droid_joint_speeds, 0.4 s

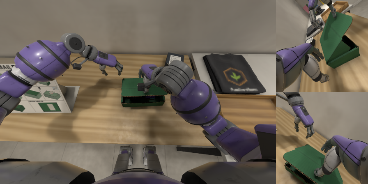R joints 31 23 -41 138 11 -96 45, 359 -24 992, 3 17 -98, 98 19 6, 67, tips 15 6 124, 21 88 125, 4 88 125, -12 89 122. L joints 58 47 -52 98 84 -65 -48, 455 141 944, 8 2 -100, -15 99 0, 56, tips 15 -11 125, 23 -82 126, 6 -83 125, -10 -41 66. Torso joints 510. Base. Head 0 62. Camera 101 0 1386, 47 0 -88, 0 -100 0

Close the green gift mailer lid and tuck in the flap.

[0.00, 0.00, 0.00, 0.00, 0.00, 0.00, 0.00, 0.29, 0.003, 0.001, 0.003, 0.000, 0.000, 0.000, 0.000, 0.000, 0.000, 0.000, 0.000, 0.000, 0.36, -0.66, -0.11, -0.95, 0.21, -0.42, -0.04, 0.30, 0.000, 0.009, 0.000, 0.000, -0.009, 0.000, 0.000, -0.010, 0.000, 0.000, 0.000, 0.000, 0.000, 0.000, 0.000, 0.000, 0.00, 0.00]
